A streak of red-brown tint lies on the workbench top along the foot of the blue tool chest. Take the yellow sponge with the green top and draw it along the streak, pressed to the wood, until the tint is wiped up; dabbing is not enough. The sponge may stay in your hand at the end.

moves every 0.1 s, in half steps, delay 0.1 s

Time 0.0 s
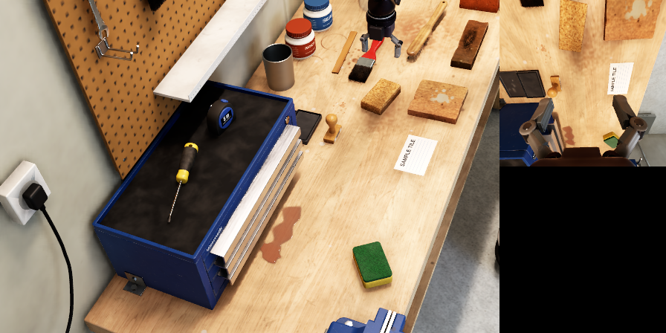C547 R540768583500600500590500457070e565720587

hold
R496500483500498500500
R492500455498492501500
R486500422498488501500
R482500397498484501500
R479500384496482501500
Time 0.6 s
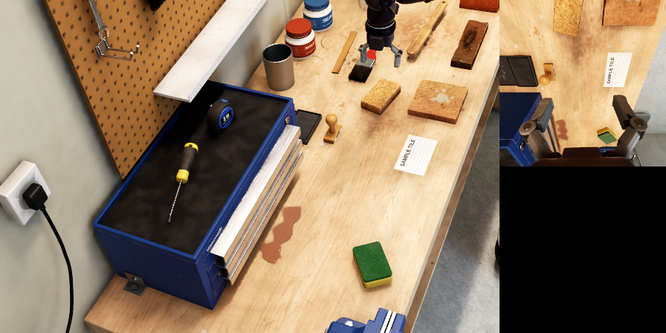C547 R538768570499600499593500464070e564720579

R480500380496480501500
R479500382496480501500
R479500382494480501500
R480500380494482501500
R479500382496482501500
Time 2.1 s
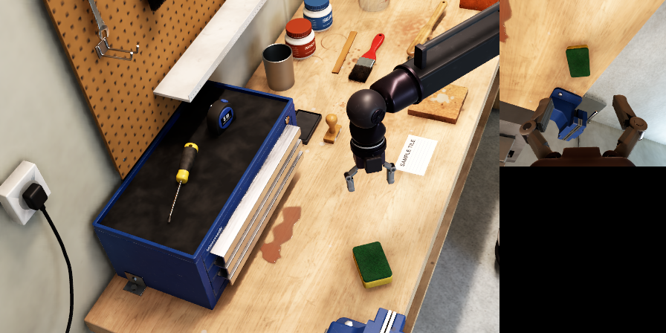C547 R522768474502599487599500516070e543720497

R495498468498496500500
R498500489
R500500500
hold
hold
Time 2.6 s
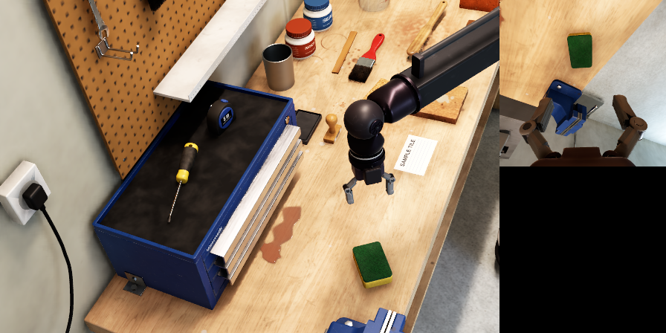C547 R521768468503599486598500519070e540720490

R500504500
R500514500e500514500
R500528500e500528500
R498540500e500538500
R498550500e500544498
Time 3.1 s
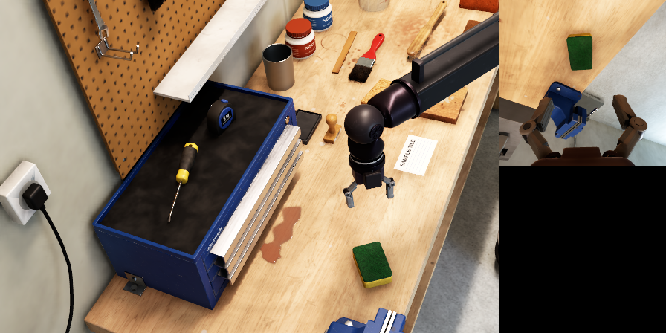C547 R521772468503599486598500519070e540723490

R500556500e500544498
R502556500e502542499
R500556500e500542500
R500554500e500542500
R500554500e500542500
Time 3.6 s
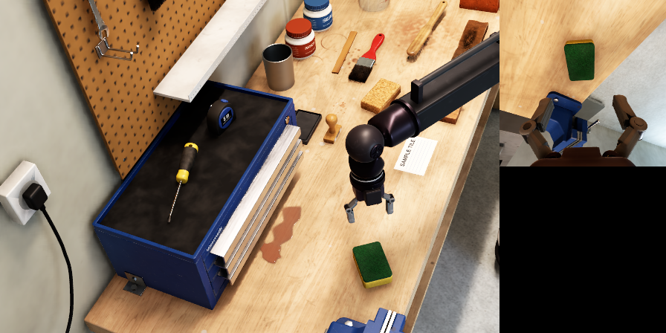C547 R521785468503599487598500519070e540735490

R500554500e500542500
R500556500e500542500
R500556500e500542500
R500554500e500542500
R500548500e500542502
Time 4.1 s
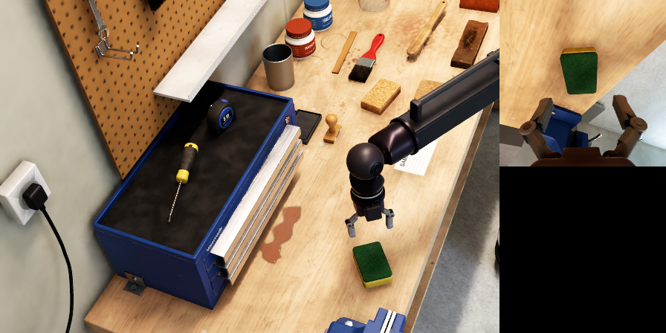C547 R521797468503599487598500519070e540748490

R500534500e500534502
R500516500e500516502
hold
hold
R496498493500498500500
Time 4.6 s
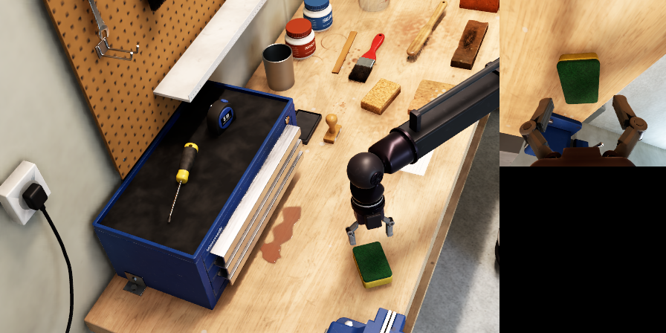C547 R521803468503599486598500519070e540755490

R493500488
R496500491
R499500498500500502500
hold
hold
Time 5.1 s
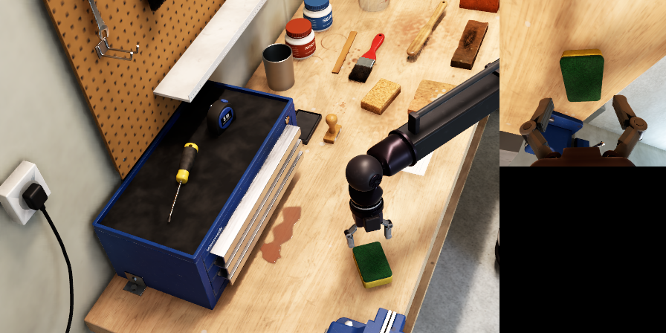C547 R520803467502599486598500520070e540755489

hold
R500510500e500510498
R502526500e500526498
R500542500e500538498
R500550498e499544496
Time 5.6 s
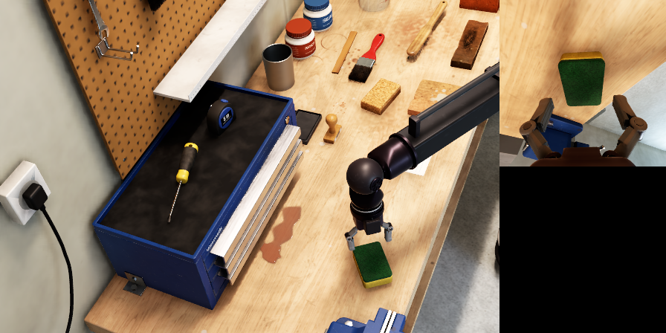C547 R520806467502599486598501520070e540757489

R500554500e499544496
R500554500e499542498
R500550500e498542500
R500536500e498536500
hold
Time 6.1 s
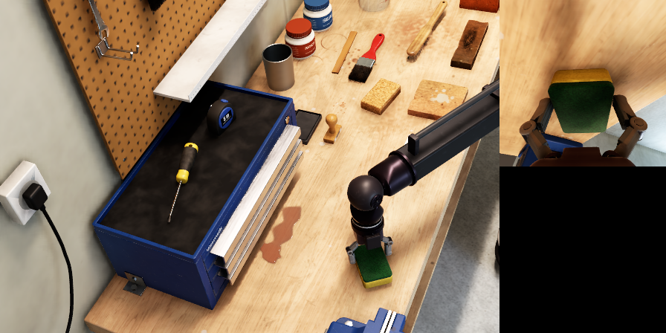C547 R520818467502599486598500520070e540770489

hold
hold
hold
R500500500500500500478
hold
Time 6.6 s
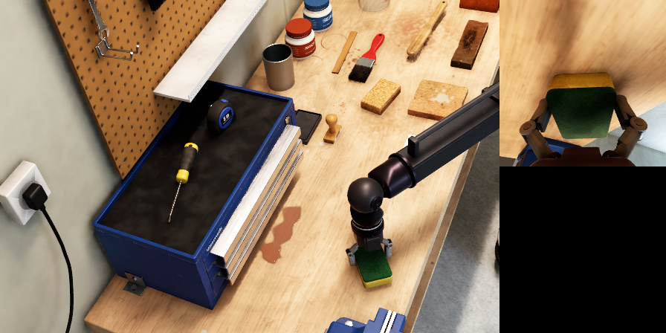C547 R520820467502599486598501520070e540772489

hold
hold
hold
hold
hold
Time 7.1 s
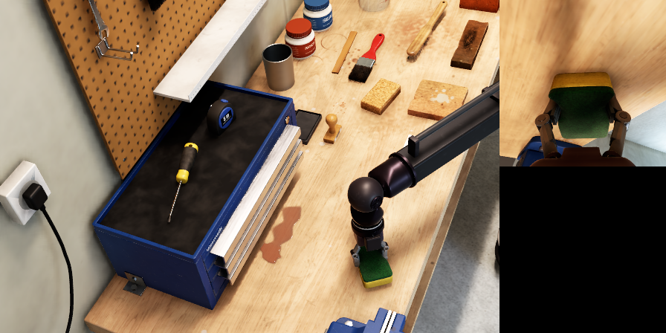C547 R520820467502599486598501520050e540772489

hold
hold
R500490500e499490498
R500480500e499478498
R500476500e499476498
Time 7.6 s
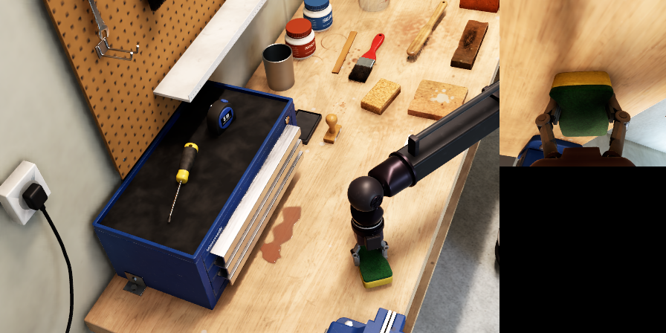C547 R520819467502599486598501520049e540771489

R500486500
hold
hold
R486500499500516498500
R471498499500536498500
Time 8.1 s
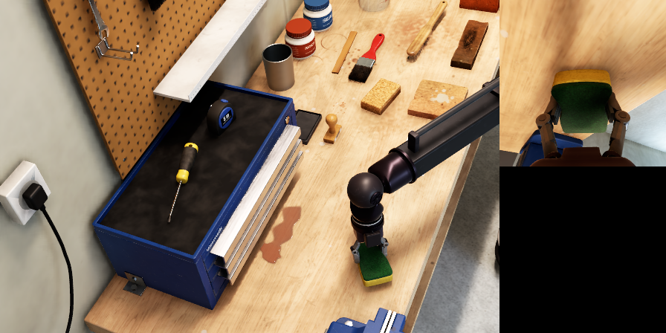C547 R520817467502599486598500518049e540768489

R456500502500554500500
R448500502500566500500
R444500503500570500500
R444500501500572500500
R444498501500572500500
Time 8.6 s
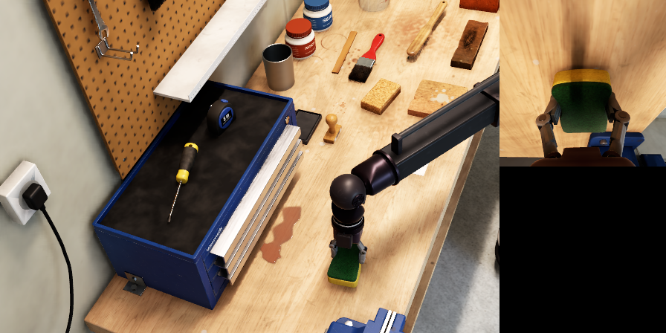C547 R508817467496599487595500469049e531768489

R442498502500572500500
R444500503500572500500
R444500503500572500500
R444500503500572500500
R444500503500572500500
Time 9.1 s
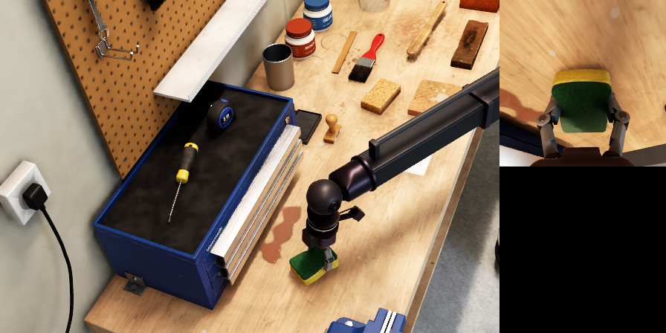C547 R491816468488599493547500412049e519768486

R444500501500572500500
R444500501500572500500
R444500503500572500500
R446500503500568500500
R452500503500554500500
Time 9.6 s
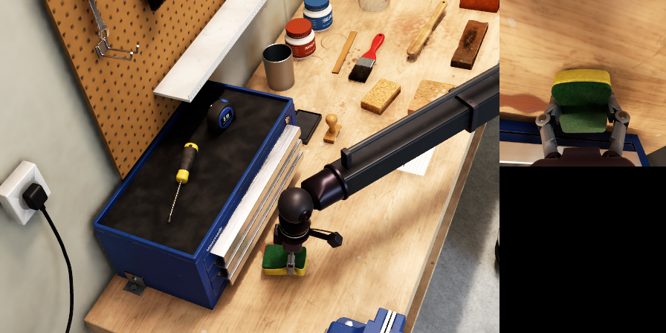C547 R477816468487599502486500401049e505768482

R461500501500538500500
R471500501500520500500
R479500501
R489500502
hold
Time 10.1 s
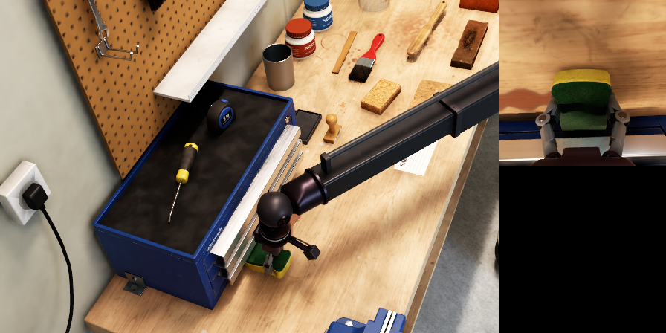C547 R466816469488599506457500410049e494768480

R500500500
hold
hold
R500508500e502510500
R500520500e502520500
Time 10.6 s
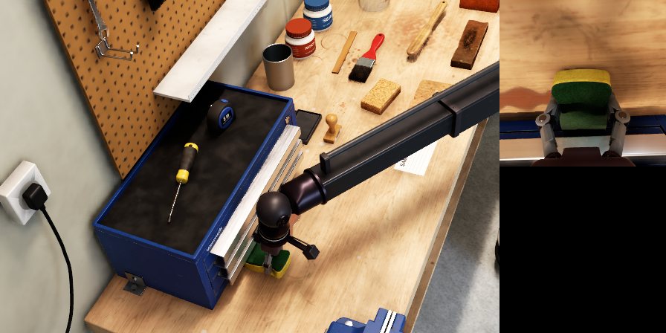C547 R466817469488599506457500410049e494768480

R500526500e502526500
R500516500e502516500
hold
hold
R506502516
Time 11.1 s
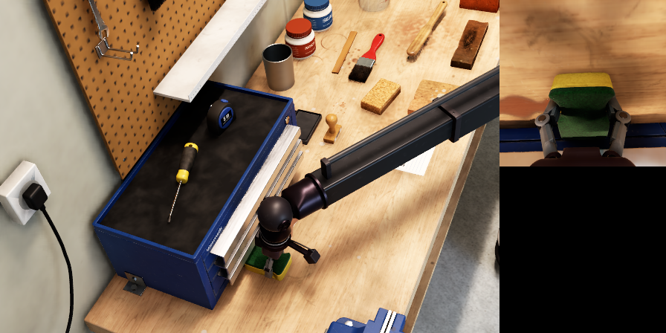C547 R466820469488599506457500410050e494772480

R514500534
R523500551
R527500558
R527502560502500500500
R527502560
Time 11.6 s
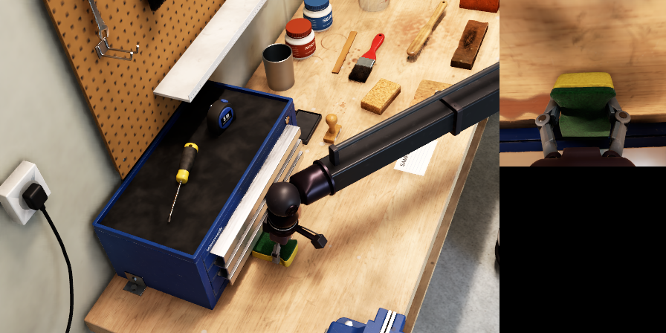C547 R471820478488599505457500410050e499772489

R529500560
R529500560500500500500
R527500560
R527500560
R529500560
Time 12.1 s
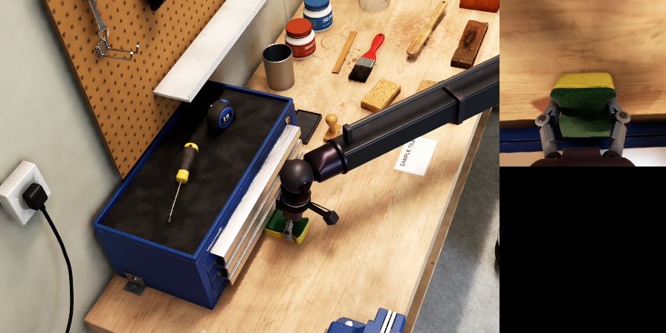C547 R479820495487599505457499410050e507772503

R529500560
R529500560
R527500560
R524500553
R521500542
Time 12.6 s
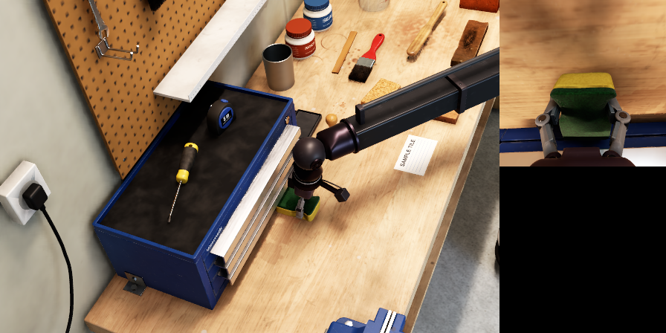C547 R486820511487599505457499410050e515772518

R512500526
R503500511
hold
hold
hold
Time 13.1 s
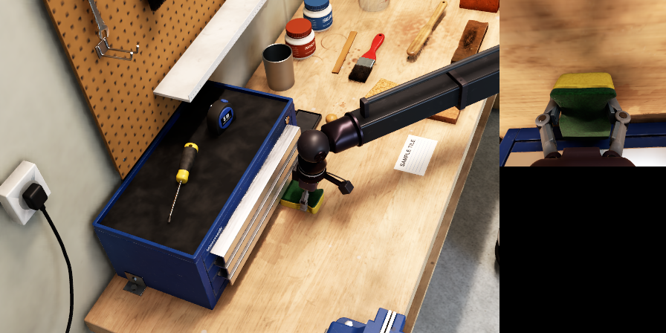C547 R488820515487599505457499410050e518772523

R501492502e500490502
R501480502e500478502
R500474502e500474502
R500482502e498482500
R500494500
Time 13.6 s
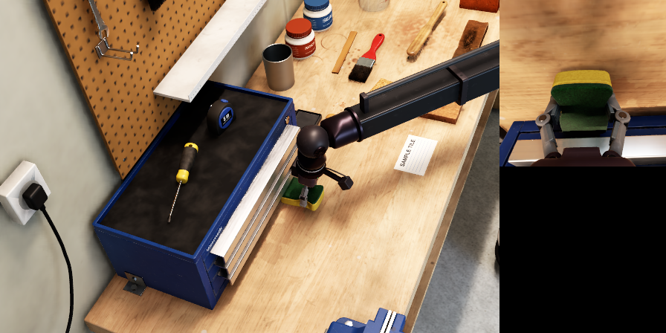C547 R488816515487599506457500410049e518769523

hold
hold
R505498497
R533498483
R565500469
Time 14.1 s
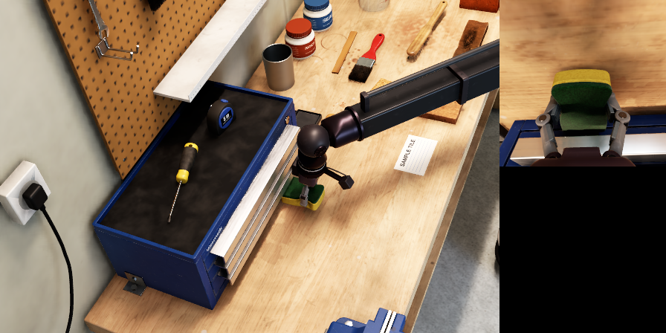C547 R488816515487599506457500410049e518768523

R586500459
R591500456
R575500463
R554500474
R526500486
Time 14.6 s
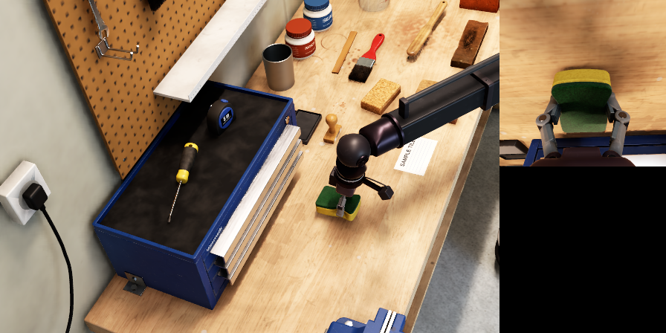C547 R509816505487599506457500410049e538768515

R507500496
hold
hold
hold
hold
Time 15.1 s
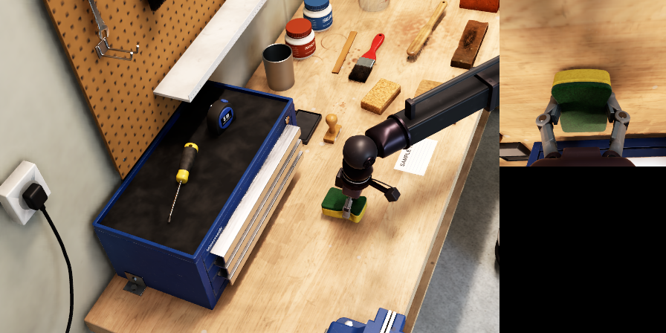C547 R513816503487599506457500410049e541768514

hold
hold
hold
hold
hold
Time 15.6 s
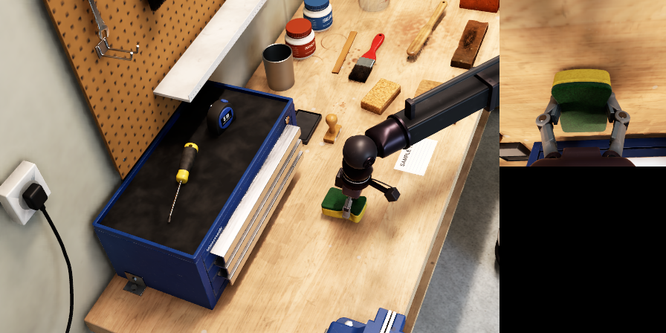C547 R513816503487599506457500410049e541768514

hold
hold
hold
hold
hold
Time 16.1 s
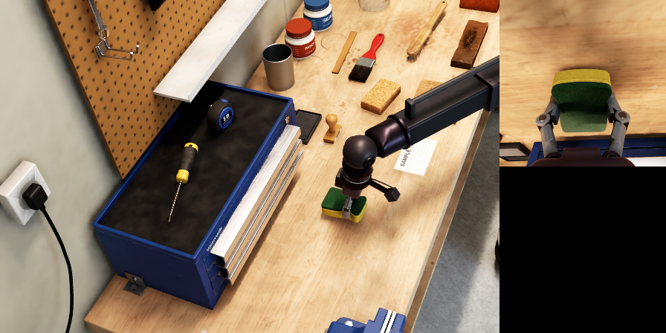C547 R513816503487599506457500410049e541768514

done
